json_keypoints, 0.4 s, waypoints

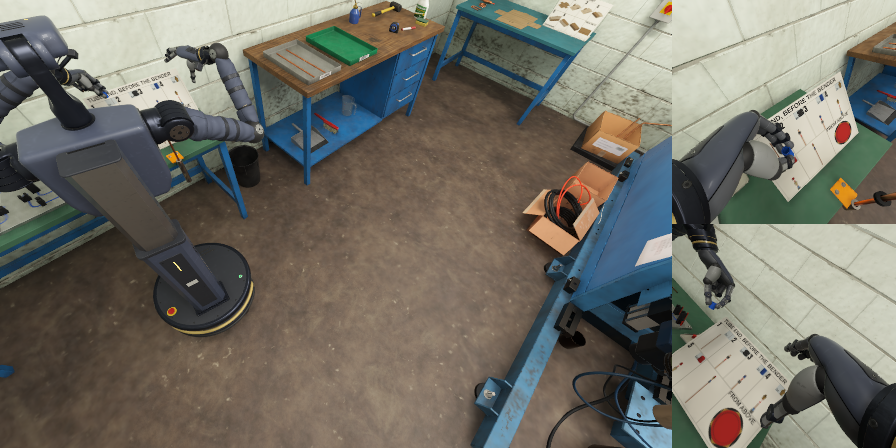R 469 -352 370, 43 37 -82, 63 53 57, 96, tips 15 -12 123, 21 106 124, 4 106 125, -13 107 122, -28 104 102. L 490 -44 335, -5 -42 -91, -99 12 0, 7, tips 15 -36 124, 24 -58 126, 6 -58 126, -10 -43 56, -22 -42 51. Base. Camera -873 -186 1050, 42 -37 -83, -55 -83 8
{"right": {"points": [417.2, -396.1, 468.7, 432.8, -382.9, 337.0, 505.9, -321.5, 402.9], "thumb": [15.0, -12.1, 123.1], "index": [21.1, 105.7, 124.2], "middle": [3.9, 106.3, 125.3], "ring": [-12.5, 106.7, 121.6], "little": [-28.1, 104.4, 102.2]}, "left": {"points": [495.3, 6.3, 443.3, 476.5, -42.7, 334.6, 503.1, -45.8, 334.7], "thumb": [15.1, -36.2, 124.1], "index": [24.1, -57.9, 125.6], "middle": [5.9, -58.1, 125.6], "ring": [-9.9, -43.2, 55.7], "little": [-22.2, -41.9, 50.7]}, "base": [0.0, 0.0, 0.000]}

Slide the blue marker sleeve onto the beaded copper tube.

{"right": {"points": [417.0, -396.4, 468.7, 432.7, -383.2, 337.0, 505.7, -321.8, 403.0], "thumb": [14.9, -12.0, 123.1]}, "left": {"points": [421.4, -85.1, 423.6, 393.2, -128.6, 314.9, 411.7, -136.1, 315.0], "thumb": [16.9, -47.9, 120.3], "index": [22.5, -50.6, 123.2], "middle": [5.5, -52.7, 122.9], "ring": [-10.0, -43.4, 55.7], "little": [-21.9, -41.9, 50.6]}}
